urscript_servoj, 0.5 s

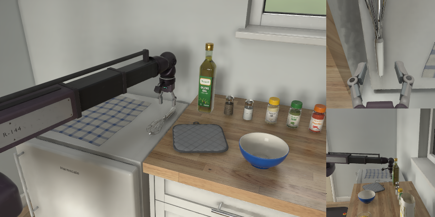R joints 15 179 154 0 -90 -17, 833 -215 76, -1 0 -100, -2 100 0, 48. Torso joints 621. Camera -261 -678 655, 82 36 -45, 40 -92 -1
servoj([0.2678, 0.179, 0.154, 0.0008, -1.5764, -0.2893])
rq_move(79)
set_torso([0.621])

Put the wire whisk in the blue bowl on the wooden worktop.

servoj([0.2679, 0.178, 0.154, 0.0005, -1.5747, -0.2892])
set_torso([0.604])
